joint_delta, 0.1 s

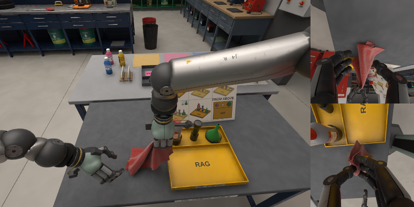R joints 111 7 -110 105 -68 16 -4, 450 19 173, -1 0 -100, -98 -18 1, 2, tips 0 -21 144, 23 -6 144, 0 -1 146, -23 -6 144. L joints 97 84 -125 138 -33 -8 -23, 379 195 108, 27 -56 -79, 90 43 0, 52, tips 0 36 145, 23 -34 146, 0 -34 147, -23 -34 147. Torso joints 796. Base. Camera 137 11 678, 72 8 -68, 11 -99 0

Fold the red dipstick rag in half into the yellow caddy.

R519498518500486523504498t500507498i500500500m500495498r500499500 L500501500500500500500499t500499500i500500500m500500500r500500500 B500500500
